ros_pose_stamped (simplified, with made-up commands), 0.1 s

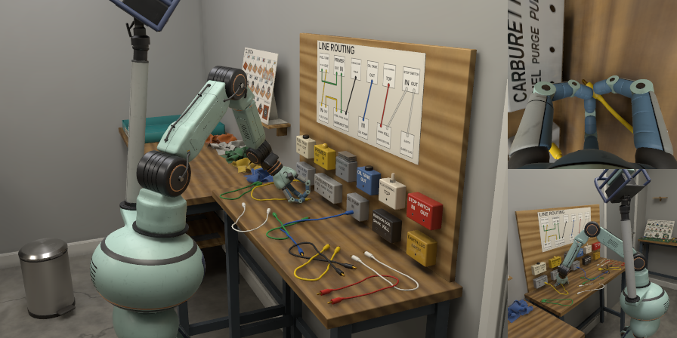R 532 212 8, 59 -34 -73, -63 37 -68, 7, tips 0 -8 128, 13 3 131, -13 3 132. Base. Camera -287 -1497 714, 32 90 -29, 94 -35 -2
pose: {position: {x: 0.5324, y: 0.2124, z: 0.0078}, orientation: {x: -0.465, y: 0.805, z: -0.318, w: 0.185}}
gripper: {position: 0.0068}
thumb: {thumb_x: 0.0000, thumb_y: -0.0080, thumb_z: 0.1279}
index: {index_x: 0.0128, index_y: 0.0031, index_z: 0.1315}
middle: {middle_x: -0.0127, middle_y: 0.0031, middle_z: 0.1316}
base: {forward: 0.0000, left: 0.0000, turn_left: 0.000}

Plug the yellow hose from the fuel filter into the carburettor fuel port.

pose: {position: {x: 0.5333, y: 0.2129, z: 0.0102}, orientation: {x: -0.457, y: 0.790, z: -0.354, w: 0.205}}
gripper: {position: 0.0000}
thumb: {thumb_x: 0.0000, thumb_y: -0.0066, thumb_z: 0.1271}
index: {index_x: 0.0017, index_y: 0.0006, index_z: 0.1236}
middle: {middle_x: -0.0008, middle_y: 0.0005, middle_z: 0.1237}
